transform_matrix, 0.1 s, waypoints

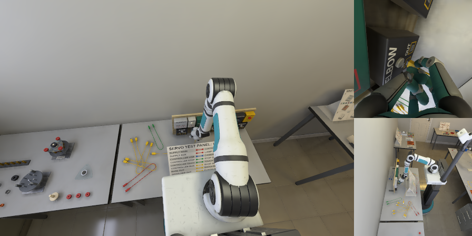R 566 -55 870, 45 3 -89, -72 60 -34, 22, tips 0 32 89, 15 -2 145, -1 -8 125, -7 14 145, 16 5 105. Base. Camera 13 176 1876, 59 -9 -80, -14 -99 0
matrix: -0.525 -0.721 0.451 0.566 -0.798 0.602 0.032 -0.055 -0.295 -0.343 -0.892 0.870; gripper: 0.022; thumb: 0.000 0.032 0.089; index: 0.015 -0.002 0.145; middle: -0.001 -0.008 0.125; ring: -0.007 0.014 0.145; little: 0.016 0.005 0.105
base: 0.000 0.000 0.000

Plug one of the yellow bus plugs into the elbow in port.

matrix: -0.522 -0.717 0.463 0.576 -0.798 0.602 0.032 -0.055 -0.301 -0.353 -0.886 0.872; gripper: 0.019; thumb: 0.000 0.029 0.100; index: -0.004 0.002 0.133; middle: -0.012 -0.016 0.108; ring: 0.003 -0.003 0.133; little: 0.020 0.007 0.094
